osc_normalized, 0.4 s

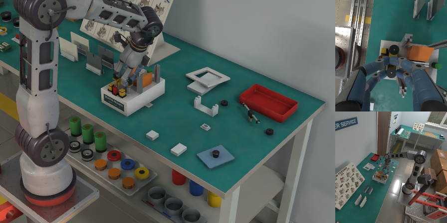R 692 18 119, -5 37 -93, 99 13 0, 0, tips 18 -8 142, 18 3 141, -18 18 146, -18 -16 145. Base. Camera -389 -1053 1100, 62 51 -59, 64 -76 2

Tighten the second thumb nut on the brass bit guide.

[0.005, 0.001, 0.000, -0.003, 0.000, -0.123, 1.00, 0.000, 0.000, 0.000, 0.000, 0.000, 0.000, 0.000, 0.000, 0.000, 0.000, 0.000, 0.000, 0.000, -0.001, -0.001]
